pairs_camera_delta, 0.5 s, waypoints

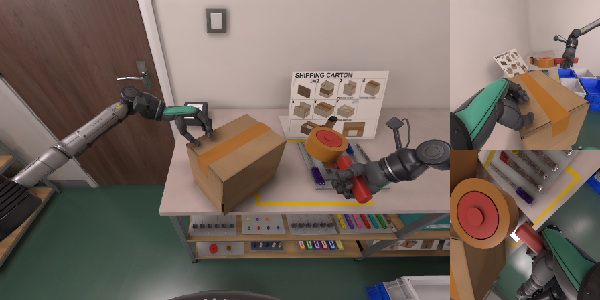R 272 83 516, -93 19 32, 37 46 81, 40, tips -2 -15 119, 21 42 65, 6 38 66, -6 33 61, -13 28 64. L -69 -37 573, 50 79 35, -80 58 -16, 27, tips 16 -26 124, 21 -68 125, 4 -68 125, -12 -69 122, -28 -71 109. Base. Head 0 45. Camera 1432, 0 -69 -72

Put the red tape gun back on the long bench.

R: position x=+31 y=+62 z=+8 rotation rx=-5.1 ry=+3.2 rz=-10.4 grip=-1 thumb thumb_x=+0 thumb_y=+1 thumb_z=+1 index index_x=+0 index_y=+1 index_z=-6 middle middle_x=+0 middle_y=+0 middle_z=-1 ring ring_x=-2 ring_y=+1 ring_z=-3 little little_x=+6 little_y=+3 little_z=-6 | L: position x=-1 y=+8 z=+6 rotation rx=+0.0 ry=+0.0 rz=+0.2 grip=+15 thumb thumb_x=-8 thumb_y=+16 thumb_z=+0 index index_x=+0 index_y=-1 index_z=+0 middle middle_x=+0 middle_y=+0 middle_z=+0 ring ring_x=-1 ring_y=+1 ring_z=+0 little little_x=+0 little_y=+0 little_z=+0 | base forward=+0 left=+0 turn_left=+0.0
